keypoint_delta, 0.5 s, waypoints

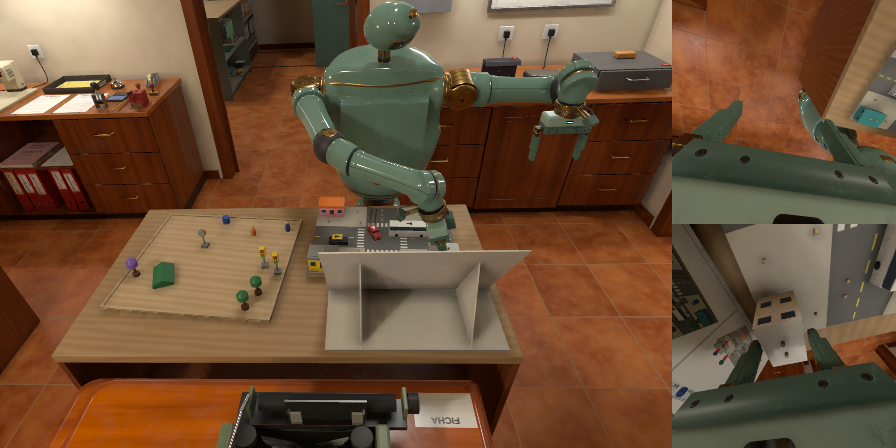R 254 730 825, 31 95 -2, 8 -1 100, 64. L 582 570 1029, 0 100 0, -100 0 2, 110. Base. Camera 812, -3 61 79, 100 4 0

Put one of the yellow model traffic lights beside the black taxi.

R476458504490501495502501494 L500500500 B500500500
